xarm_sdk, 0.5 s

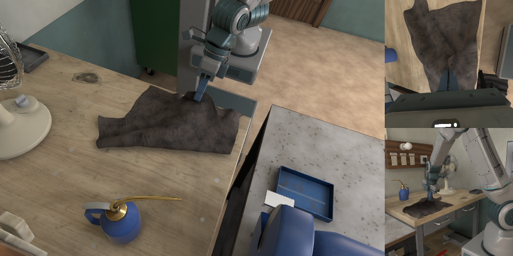R 32 -491 85, -13 -39 -91, -9 92 -38, 2. Camera 162 -979 590, -16 59 -79, 93 36 8
arm.set_servo_cartesian([32.3, -490.7, 85.1, -157.5, -8.7, -177.9])
arm.set_gripper_position(15)

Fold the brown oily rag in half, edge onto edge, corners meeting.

arm.set_servo_cartesian([29.4, -395.6, 81.3, -163.3, -3.4, -191.6])
arm.set_gripper_position(4)
